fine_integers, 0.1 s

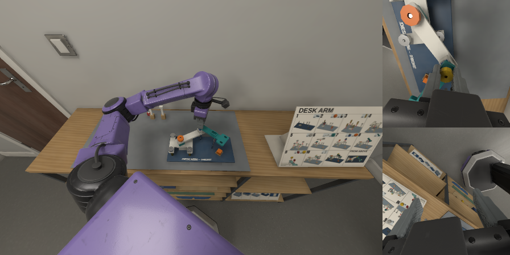R 391 -335 301, 0 0 -100, -99 10 0, 94. L 461 219 157, 0 0 -100, 96 29 0, 23. Base. Head 34 52. Camera 113 42 619, 52 34 -78, 56 -83 0
39072,-33540,30130,21013,-23344,14,9400,46095,21878,15745,-18677,-25235,3,2309,0,0,0,5892,9013

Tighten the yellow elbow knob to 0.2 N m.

39072,-33509,30142,21011,-23344,14,9400,46102,21886,15756,-18671,-25241,-15,0,-3,1,0,5888,9012
